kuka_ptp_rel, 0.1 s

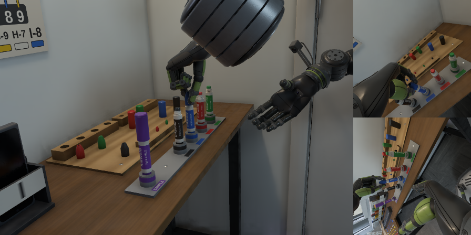R joints -22 11 -36 109 51 -36 75, 232 113 833, -6 100 8, 61 10 -79, 96, tips 15 -12 123, 21 106 124, 4 106 125, -13 107 122, -28 104 102. L joints 4 54 -37 133 9 -80 71, 357 243 855, 1 -3 -100, -97 -24 -1, 0, tips 5 -40 124, 25 -59 125, 7 -45 70, -10 -41 62, -21 -40 56. Torso joints 477. Camera -161 775 1045, 70 -65 -30, -70 -71 -6

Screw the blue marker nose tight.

L: GRIP(0.7)
L: SET_thumb({thumb_x -0.8, thumb_y 1.1, thumb_z -0.1})
L: SET_index({index_x 0.7, index_y -1.6, index_z 0.0})
